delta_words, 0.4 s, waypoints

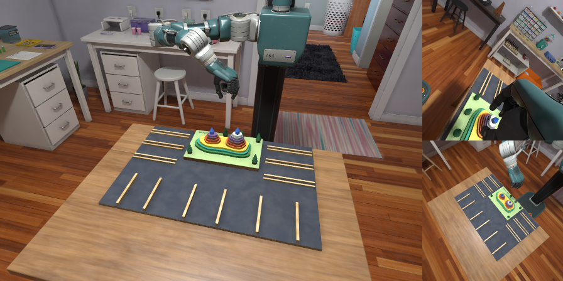R 59 456 882, 5 100 -2, 97 -5 -24, 17, tips 15 25 124, 15 69 125, 6 43 74, -10 40 66, -21 39 60. Camera 667, 0 60 80, 100 0 0

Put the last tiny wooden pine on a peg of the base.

done
